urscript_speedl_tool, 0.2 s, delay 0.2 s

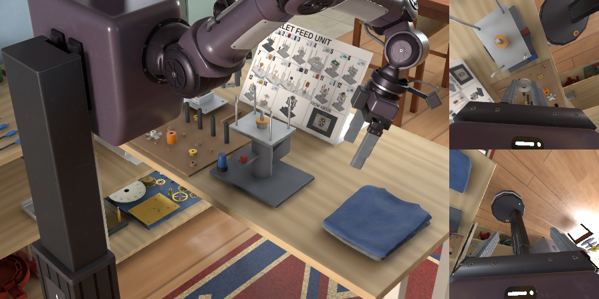R 233 705 1069, -38 92 -13, -6 -16 -98, 110. L 3 875 1665, 0 100 0, -97 0 -25, 30. Base. Camera 1914, -1 55 84, 100 1 0

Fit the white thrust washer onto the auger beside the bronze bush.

speedl(in_tool([0.003, 0.002, 0.001, 0.00, 0.00, 0.00]), a=5) # right
rq_move(0) # right
speedl(in_tool([0.112, -0.119, 0.043, 0.00, -0.02, 0.25]), a=5) # left
rq_move(214) # left
set_base([0.000, 0.000, 0.00])
